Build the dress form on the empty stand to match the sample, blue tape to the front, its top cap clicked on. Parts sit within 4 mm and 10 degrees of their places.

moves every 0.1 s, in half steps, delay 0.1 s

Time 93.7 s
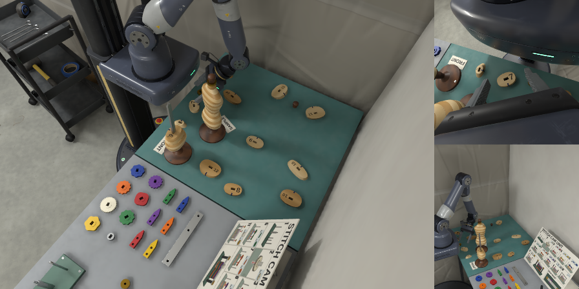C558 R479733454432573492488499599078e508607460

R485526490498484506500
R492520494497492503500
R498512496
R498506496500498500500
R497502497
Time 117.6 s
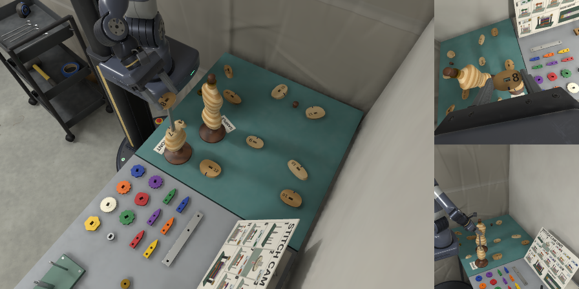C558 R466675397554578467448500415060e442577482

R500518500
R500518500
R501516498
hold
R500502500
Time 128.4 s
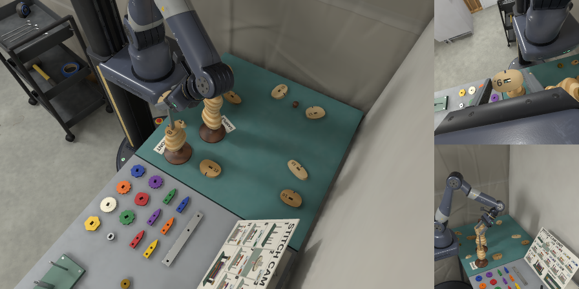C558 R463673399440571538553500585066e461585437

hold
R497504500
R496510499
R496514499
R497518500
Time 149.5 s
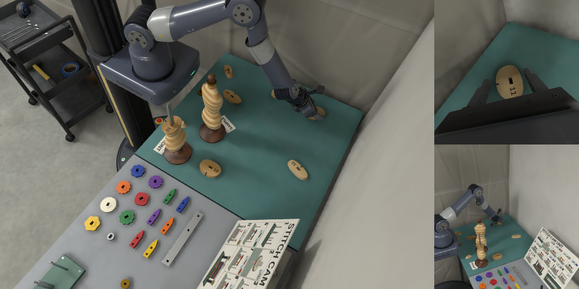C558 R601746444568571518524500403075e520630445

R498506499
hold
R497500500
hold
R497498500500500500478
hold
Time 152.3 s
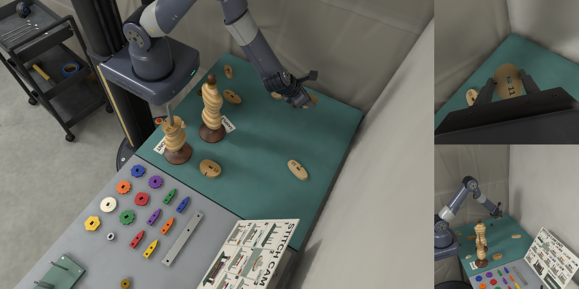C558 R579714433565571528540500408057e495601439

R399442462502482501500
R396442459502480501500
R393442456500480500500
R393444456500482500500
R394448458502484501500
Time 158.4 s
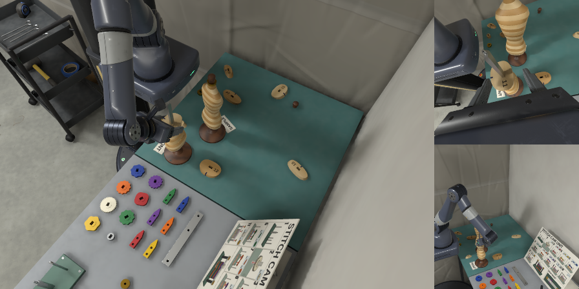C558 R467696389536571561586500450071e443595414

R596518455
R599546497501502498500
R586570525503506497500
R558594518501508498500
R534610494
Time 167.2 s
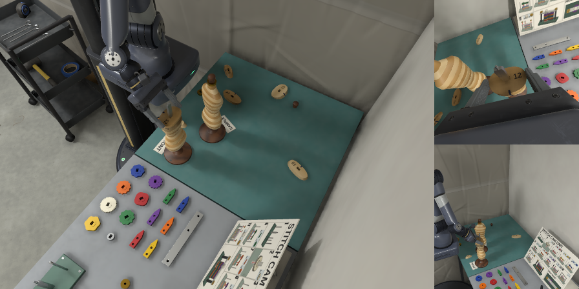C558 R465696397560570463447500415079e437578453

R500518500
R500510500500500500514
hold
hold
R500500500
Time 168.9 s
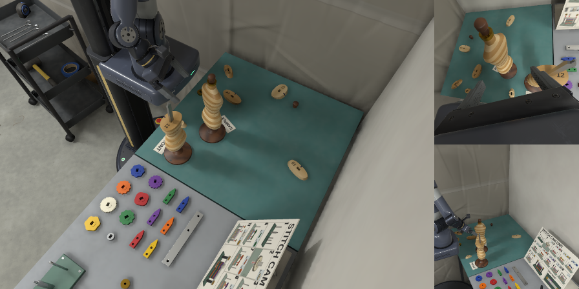C558 R477687423563577491487500401102e441577483

R605460497501454496500
R613460491501452493500
R618462487502450491500
R621466487503448490500
R620472491503448490500
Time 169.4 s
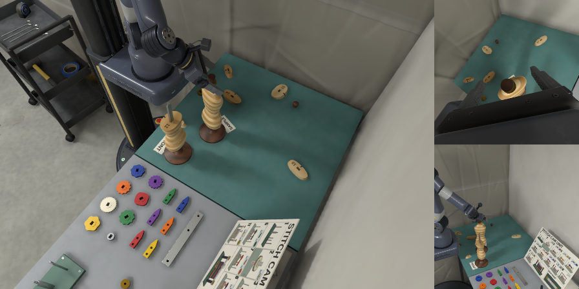C558 R507677421563574521532500405102e443577465

R621484500504444493500
R617498513504440493500
R612520529502436494500
R599540544503436497500
R589554559503436497500
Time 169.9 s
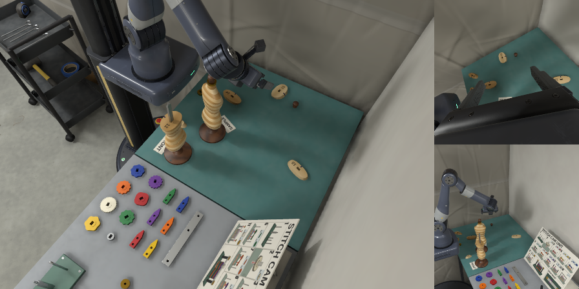C558 R537679426544571554577501437102e466584443

R577562567503436497500
R567570570501436498500
R560574569498436499500
R549576565498436499500
R544576566501436498500
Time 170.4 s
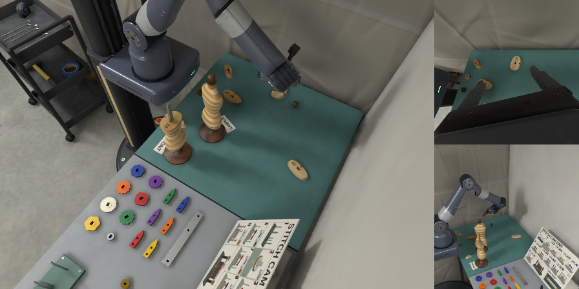C558 R556700446501571570600500499102e495602437

R538576561501438498500
R532578558500438500500
R528584563500436500500
R524586565501438498500
R518584562501444498500
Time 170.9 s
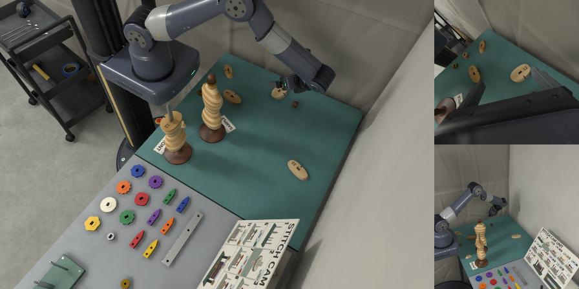C558 R564721461464571561586500551102e520629445

R515578557500452500500
R511564543500464500500
R505546528501478498500
R501528511500488497500
R498520506
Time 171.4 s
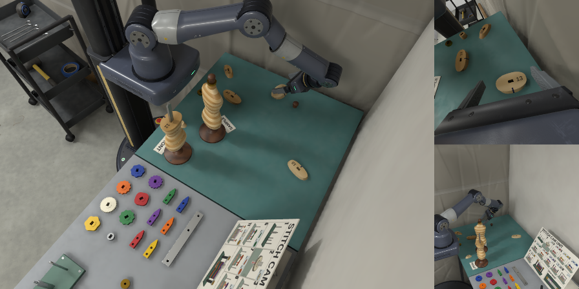C558 R567737471447571547567500574102e528647455

R499512502
R497506500500500500500
hold
R498498499
R498498499
hold
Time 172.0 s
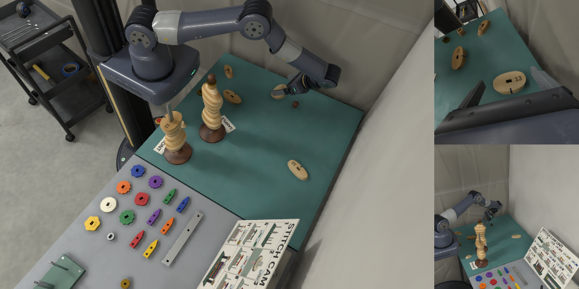C558 R566738472447571547567500574102e529648455

hold
hold
hold
R496496499
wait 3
R493520502
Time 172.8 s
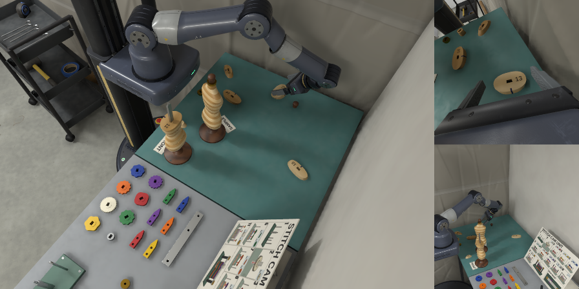C558 R566738472447571547567500574102e529648455

R490538505
R492538504
R496524502
R497514500
R497508500
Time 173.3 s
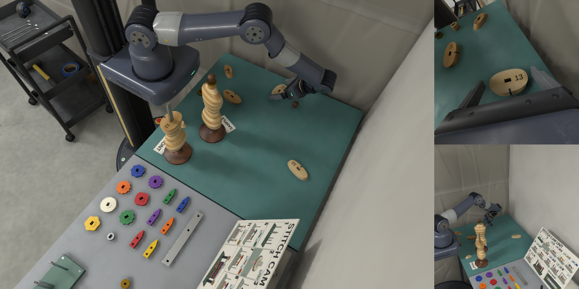C558 R565746472447571547567500574102e530653455

R498504499
hold
hold
R496498499500502500477
hold
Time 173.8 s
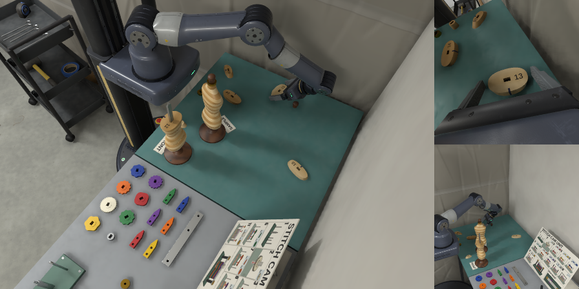C558 R565747472448571547567500574097e530654455

hold
hold
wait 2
R498494499500500500494
R498478499
R495458496500502500500
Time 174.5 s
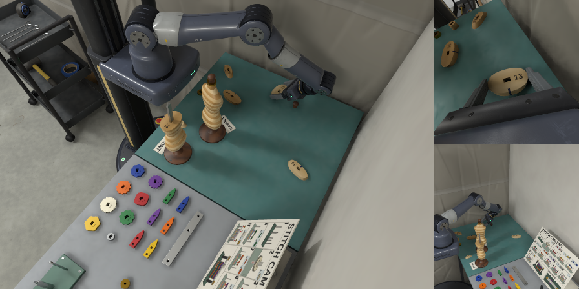C558 R565746472448571548567500574084e529652455

R491438489500508500500
R486424483502514501500
R483432483502516501500
R485450487500514500500
R491472492500508500500
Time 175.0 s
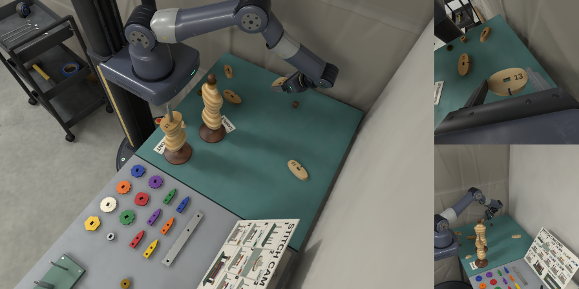C558 R563730469453570553575500567084e524636451

hold
hold
hold
R491478492500506500500
R481456482500512500500
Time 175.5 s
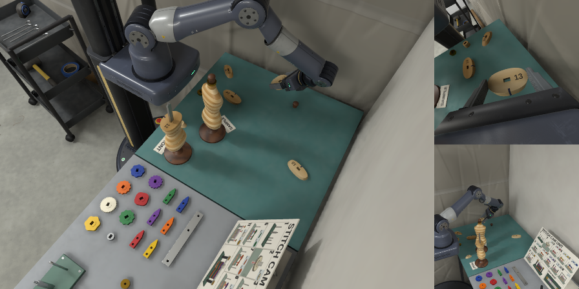C558 R562727468454570555577500564084e523633451

R464434465501524498500
R449422452500534500500
R441412442500540500500
R437412439502544501500
R435410437502546501500
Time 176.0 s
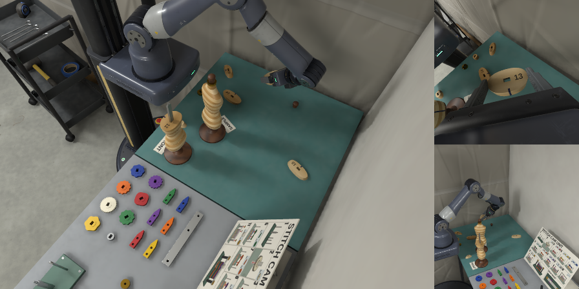C558 R547704453478570568595500531084e505610441

R435410437502546501500
R434412436500546500500
R432416435500548500500
R431418433500552500500
R431422433502556501500
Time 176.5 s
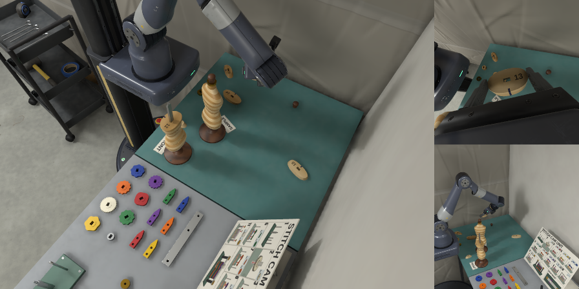C558 R531683437508570571599499490084e476590439

R429424435502560501500
R425430437499562502500
R422442437499562502500
R421452436499566502500
R421464438499566502500
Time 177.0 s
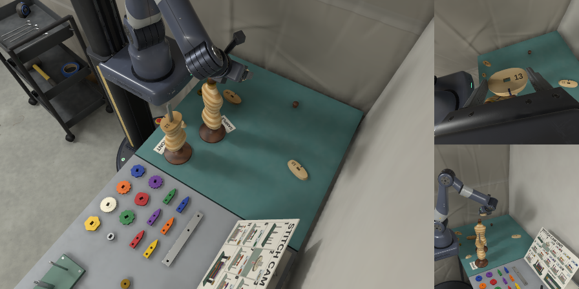C558 R511666419546570555576500436084e451579450

R421474441499566502500
R423490443500566500500
R423504445500566500500
R423514448502566501500
R422518453500566503500
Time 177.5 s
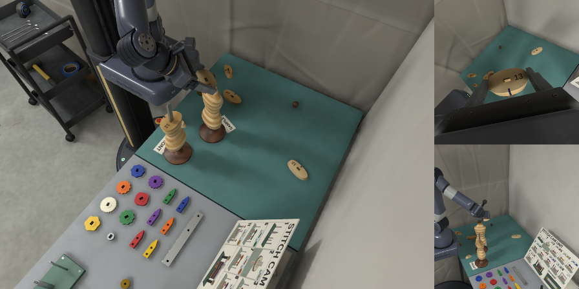C558 R488664403571569513517501402084e441577464

R423520461499566502500
R426520469499566502500
R432520479500564503500
R438518487500560503500
R451518496500548503500
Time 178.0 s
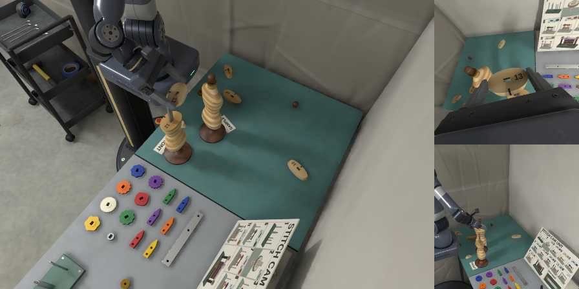C558 R470669397567570475464501407084e442577478

R466520500500536503500
R480520499500522503500
R488518498500510503500
R497512497500504500500
R500508497
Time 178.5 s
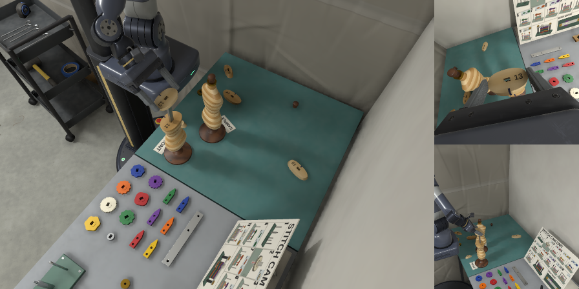C558 R465673397560571463447500415084e443577482

hold
hold
R500500500
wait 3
R500502500
hold
hold
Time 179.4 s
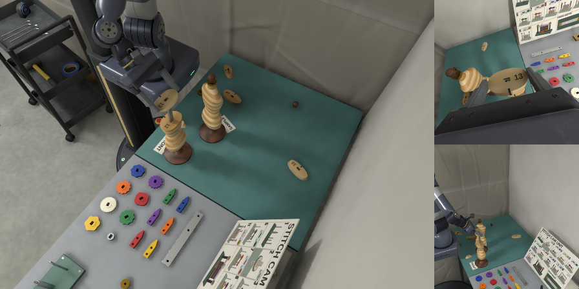C558 R465674397560571462447500415084e443577481

R501500498
hold
hold
R504504501
R507510501
R504516501
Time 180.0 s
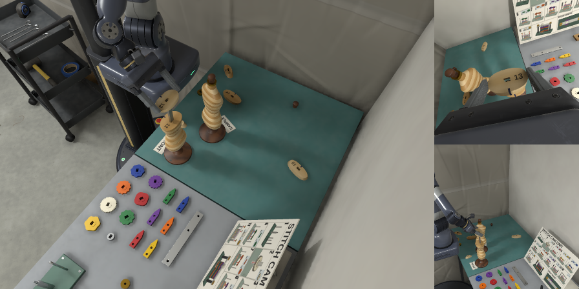C558 R466675397560571463447500415084e443577480

R500520500
R500518500
R500514500
R500510500
hold
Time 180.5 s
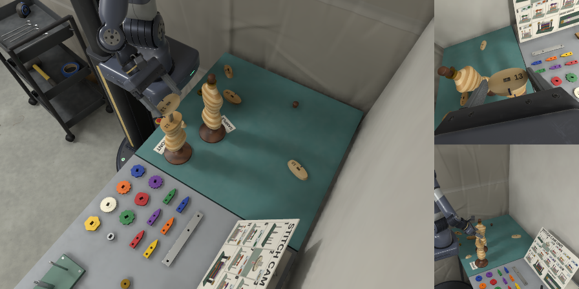C558 R466679397560571462447500415084e442577476

hold
hold
R500526500
R500552500
R501566498
R500564500
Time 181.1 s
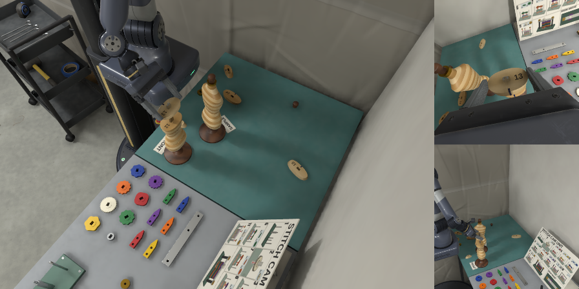C558 R466687397560570463447500415084e440577464

R500550500
R500530500
R502516501
R500508500500500500514
hold
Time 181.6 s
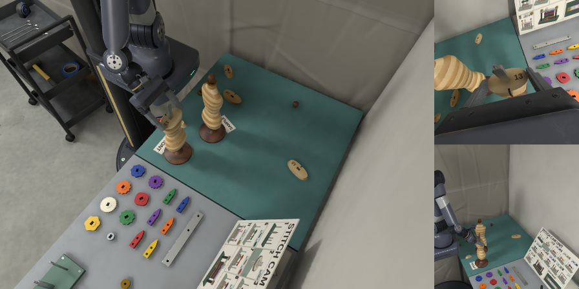C558 R466696397560571462447500415084e437578453

hold
hold
hold
hold
R491488508502500501500
R482476519502502504500
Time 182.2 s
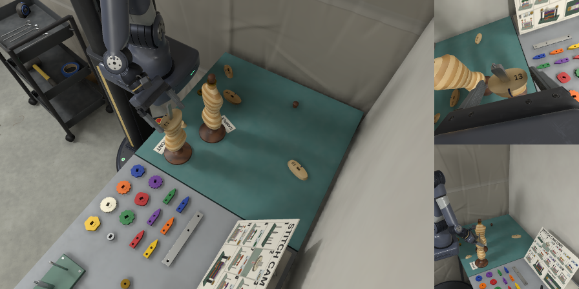C558 R466696397560571463447500415098e437578455

R481472531508504512500
R485476540514506520500
R493486539516506524500
R501496533518504528510
R505502525521498531500
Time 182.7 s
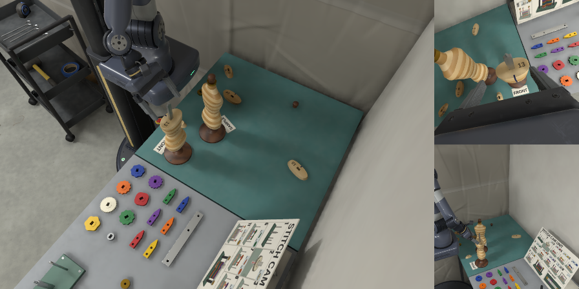C558 R462691406546583468443500418098e441577479

R505502522523492532500
R506500534524482536500
R511498549523474541500
R520498564520470538500
R527498573514468533500
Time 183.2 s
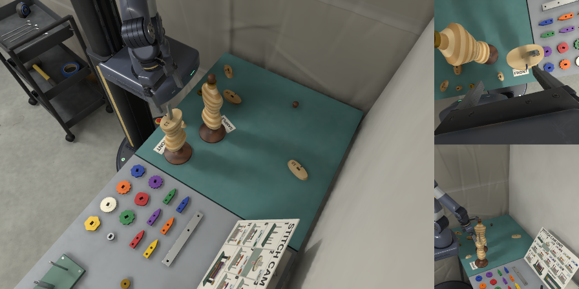C558 R465691416518598491457500410108e436577483

R531500581509464523500
R533502588505460512500
R537504592503456503500
R543510591503452497500
R550520589504448493500
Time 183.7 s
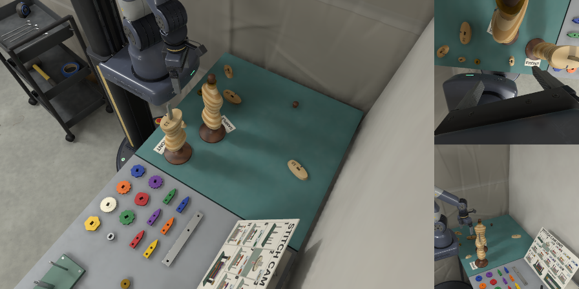C558 R474691439504600499492499400108e423579484

R558532586505448488500
R567548575506448484500
R575564566507448482500
R575576548509454486500
R569578533508462488500
